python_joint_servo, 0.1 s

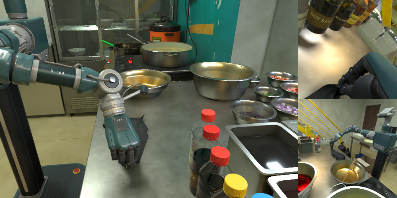R joints -46 101 27 99 56 -71 98, 473 -533 848, 0 1 -100, 35 -94 -1, 0, tips 15 39 125, 24 48 125, 6 48 126, -10 43 56, -22 42 51. Torso joints 613. Camera 474 -988 1253, 10 90 -43, 99 -12 0
arm.servo_j([-0.798, 1.760, 0.479, 1.736, 0.969, -1.243, 1.713])
arm.gripper.move(0.000)
arm.move_thumb(0.015, 0.039, 0.125)
arm.move_index(0.024, 0.048, 0.125)
arm.move_middle(0.006, 0.048, 0.126)
arm.move_ring(-0.010, 0.043, 0.056)
arm.move_little(-0.022, 0.042, 0.051)
torso.move(0.613)

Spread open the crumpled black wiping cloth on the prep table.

arm.servo_j([-0.857, 1.763, 0.453, 1.625, 0.967, -1.117, 1.683])
arm.move_thumb(0.021, 0.082, 0.101)
arm.move_index(0.017, 0.029, 0.116)
arm.move_middle(0.003, 0.028, 0.113)
arm.move_ring(-0.010, 0.043, 0.055)
